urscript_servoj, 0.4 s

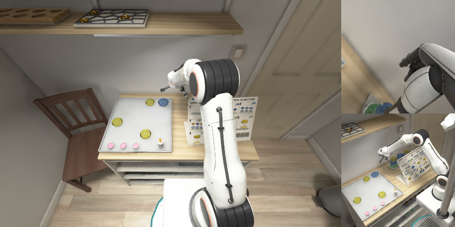R joints -12 36 94 -96 29 69, 811 50 168, 21 -42 -88, 98 11 18, 93, tips 21 -11 176, 23 145 177, 8 63 119, -14 57 94, -30 55 84. Torso joints 586. Base. Head 0 50. Camera 19 157 828, 64 0 -77, 0 -100 0
servoj([-0.2162, 0.6297, 1.6448, -1.6805, 0.5127, 1.1994])
rq_move(80)
set_thumb([0.021, -0.011, 0.176])
set_index([0.023, 0.145, 0.177])
set_middle([0.008, 0.063, 0.119])
set_ring([-0.014, 0.057, 0.094])
set_little([-0.030, 0.055, 0.084])
set_torso([0.586])
set_base([0.000, 0.000, 0.0000])
set_head([-0.0012, 0.8808])

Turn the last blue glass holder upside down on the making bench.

servoj([-0.2161, 0.6298, 1.6445, -1.6796, 0.5122, 1.1984])
rq_move(68)
set_thumb([0.022, -0.016, 0.175])
set_index([0.022, 0.148, 0.177])
set_middle([0.009, 0.062, 0.106])
set_ring([-0.014, 0.057, 0.093])
